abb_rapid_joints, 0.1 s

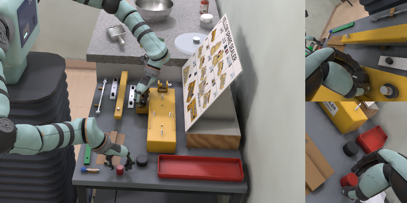R joints 31 70 -65 113 32 -49 80, 408 -287 827, 0 1 -100, 98 18 0, 33, tips 13 17 104, 18 62 105, 4 62 105. L joints 69 29 -85 62 137 -71 -73, 464 51 843, 6 3 -100, 55 83 6, 25, tips 14 -19 104, 19 -57 105, 3 -58 104. Torso joints 321. Base. Camera 515 -1179 1769, -1 80 -60, 100 4 4
T_ROB_R: MoveAbsJ [30.7,70.4,-65.0,113.2,32.4,-48.9,80.5], vmax, fine, tool0;
T_ROB_R: g_MoveTo 33.0;
T_ROB_R: Set_thumb [12.7,16.7,104.4];
T_ROB_R: Set_index [17.7,62.0,105.3];
T_ROB_R: Set_middle [3.5,62.5,105.2];
T_ROB_L: MoveAbsJ [69.3,28.5,-84.6,61.8,137.4,-71.4,-72.9], vmax, fine, tool0;
T_ROB_L: g_MoveTo 25.5;
T_ROB_L: Set_thumb [13.6,-19.2,104.3];
T_ROB_L: Set_index [18.6,-56.7,104.8];
T_ROB_L: Set_middle [3.4,-57.9,104.3];
Set_torso [320.6];
Set_base [0.0,0.0,0.0];

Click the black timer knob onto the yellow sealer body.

T_ROB_R: MoveAbsJ [30.5,70.2,-64.9,112.8,32.0,-48.6,80.4], vmax, fine, tool0;
T_ROB_R: Set_thumb [12.8,16.6,104.4];
T_ROB_R: Set_middle [3.5,62.3,105.1];
T_ROB_L: g_MoveTo 29.5;
T_ROB_L: Set_thumb [13.6,-17.8,104.3];
T_ROB_L: Set_index [18.5,-59.3,104.9];
T_ROB_L: Set_middle [3.4,-59.8,104.2];
Set_base [-0.1,-0.1,0.0];
